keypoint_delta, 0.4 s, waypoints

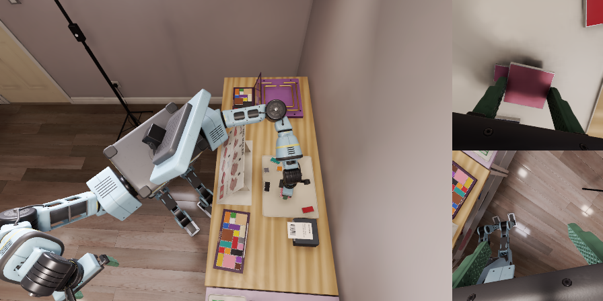R -438 781 41, 0 100 0, -73 0 -69, 110. L 225 1263 475, 0 100 0, -25 0 -97, 58. Base. Camera 1310, -6 86 51, 100 7 0

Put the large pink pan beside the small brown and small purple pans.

R500500501500499500500499500 L511457643504499503496500494 B500500500
